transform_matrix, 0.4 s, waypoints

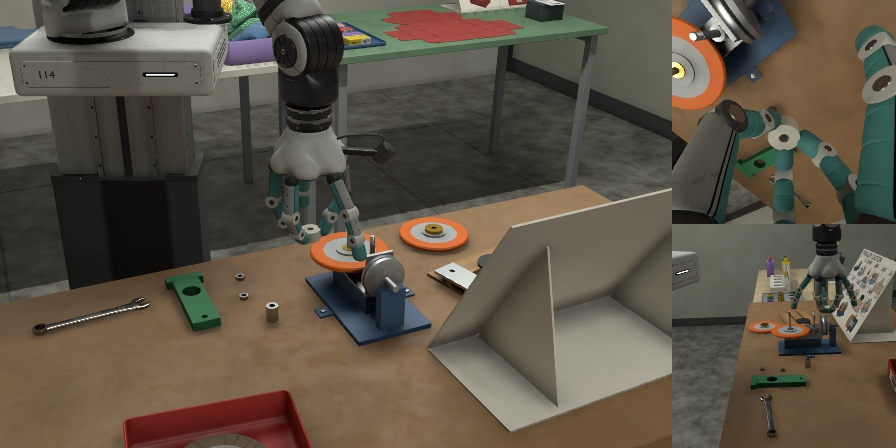R 467 376 171, 0 0 -100, 41 -91 0, 21, tips 0 -18 146, 89 -29 145, 11 15 146, -11 15 146, -89 -29 145. Camera 1439 381 664, -89 3 -45, 3 100 1
matrix: 0.911 0.413 0.002 0.467 0.413 -0.911 0.003 0.376 0.003 -0.002 -1.000 0.171; gripper: 0.021; thumb: 0.000 -0.018 0.146; index: 0.089 -0.029 0.145; middle: 0.011 0.015 0.146; ring: -0.011 0.015 0.146; little: -0.089 -0.029 0.145

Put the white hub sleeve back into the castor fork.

matrix: 0.759 0.651 -0.004 0.334 0.651 -0.759 0.001 0.435 -0.002 -0.003 -1.000 0.160; gripper: 0.007; thumb: 0.000 -0.006 0.140; middle: 0.005 0.007 0.141; ring: -0.004 0.007 0.140
